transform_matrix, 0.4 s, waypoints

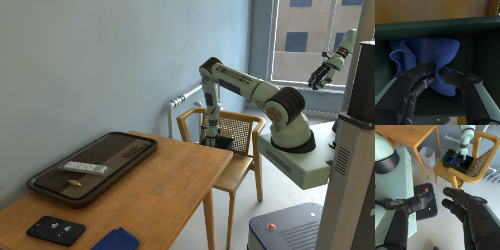R 326 -158 972, 7 60 -80, 96 -26 -11, 23, tips 0 -23 176, 15 22 178, -15 21 178. L 628 282 531, -1 -1 -100, 71 -71 0, 4, tips 0 14 177, 15 -13 179, -15 -14 179. Camera -782 872 1384, 87 -26 -41, -30 -95 -4
right matrix: 0.274 0.959 0.068 0.326 0.758 -0.259 0.599 -0.158 0.592 -0.113 -0.798 0.972; gripper: 0.023; thumb: 0.000 -0.023 0.176; index: 0.015 0.022 0.178; middle: -0.015 0.021 0.178
left matrix: 0.706 0.708 -0.005 0.628 0.708 -0.706 -0.006 0.282 -0.008 0.000 -1.000 0.531; gripper: 0.004; thumb: 0.000 0.014 0.177; index: 0.015 -0.013 0.179; middle: -0.015 -0.014 0.179

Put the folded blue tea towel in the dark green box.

right matrix: 0.274 0.960 0.067 0.326 0.758 -0.258 0.599 -0.158 0.592 -0.113 -0.798 0.972; index: 0.015 0.023 0.178
left matrix: 0.706 0.708 0.004 0.658 0.708 -0.706 -0.005 0.253 -0.001 0.006 -1.000 0.492; gripper: 0.000; thumb: 0.000 0.003 0.173; index: 0.015 -0.004 0.175; middle: -0.015 -0.005 0.175
